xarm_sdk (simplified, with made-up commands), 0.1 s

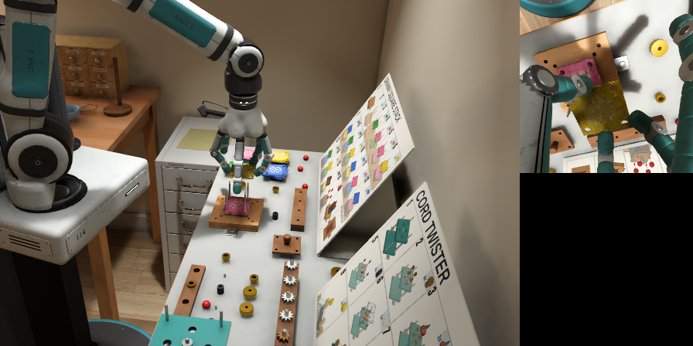R 389 243 111, 0 1 -100, 85 53 1, 52, tips 0 -34 146, 89 -29 145, 19 26 146, -22 29 146, -90 -29 145. Base. Camera 748 -686 658, -28 82 -49, 94 34 3
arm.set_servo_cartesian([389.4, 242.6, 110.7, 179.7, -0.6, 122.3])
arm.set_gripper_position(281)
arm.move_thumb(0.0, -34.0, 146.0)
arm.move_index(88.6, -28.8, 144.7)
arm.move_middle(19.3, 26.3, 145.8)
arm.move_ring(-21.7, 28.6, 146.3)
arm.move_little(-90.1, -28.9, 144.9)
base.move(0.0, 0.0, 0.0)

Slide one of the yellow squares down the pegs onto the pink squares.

arm.set_servo_cartesian([388.4, 219.0, 106.0, 179.8, -0.2, 122.1])
arm.set_gripper_position(201)
arm.move_thumb(0.0, -25.1, 143.0)
arm.move_index(88.7, -28.9, 144.6)
arm.move_middle(14.3, 22.3, 144.8)
arm.move_ring(-16.4, 20.8, 143.3)
arm.move_little(-89.1, -28.9, 144.9)
